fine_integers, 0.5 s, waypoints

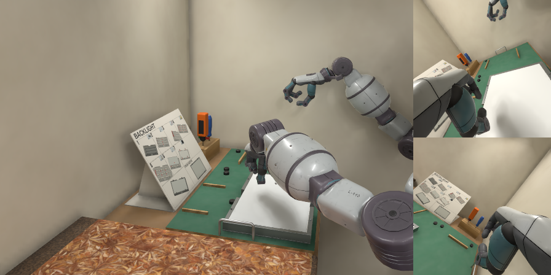R 586 -482 273, 37 3 -93, 92 8 37, 6, tips 24 39 133, 26 77 136, 9 54 93. L 654 16 112, 8 -19 -98, -48 85 -20, 13, tips 24 -34 133, 26 -82 135, 8 -54 93. Base. Camera 444 1195 599, 30 -91 -28, -95 -31 -1
58595,-48198,27287,19352,20991,4056,604,2398,3911,13340,2639,7689,13563,851,5420,9286,65364,1565,11186,-7818,29952,-3155,1330,2386,-3435,13311,2589,-8204,13504,830,-5405,9253,0,0,0

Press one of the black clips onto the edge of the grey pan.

58610,-48206,27276,19346,20998,4089,601,2405,3914,13341,2641,7614,13537,848,5424,9263,72928,2728,8474,-1430,31394,0,1346,2379,-3429,13312,2587,-8200,13476,828,-5405,9244,1,6,1
